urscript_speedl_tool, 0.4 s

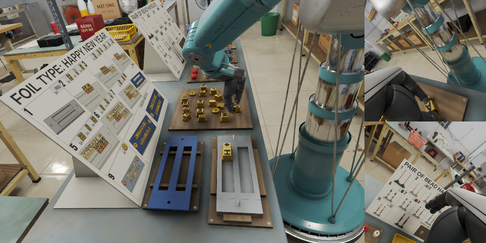R 78 60 954, 0 100 0, -92 0 38, 96, tips 15 -12 123, 21 106 124, 4 106 125. L 99 329 536, 0 100 1, -63 1 -78, 5, tips 15 -32 124, 16 -60 126, 6 -44 65. Base. Camera 379, -7 56 82, 99 13 0

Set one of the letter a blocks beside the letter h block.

speedl(in_tool([0.000, 0.000, 0.000, 0.00, 0.00, 0.00]), a=5) # right
rq_move(0) # right
set_thumb([0.000, 0.000, 0.000]) # right
set_index([0.000, 0.000, 0.000]) # right
set_middle([0.000, 0.000, 0.000]) # right
speedl(in_tool([0.018, 0.036, 0.000, -0.02, 0.01, 0.20]), a=5) # left
rq_move(255) # left
set_thumb([0.000, 0.000, 0.000]) # left
set_index([0.000, 0.000, 0.000]) # left
set_middle([0.000, -0.003, -0.002]) # left
set_base([0.000, 0.000, 0.000])
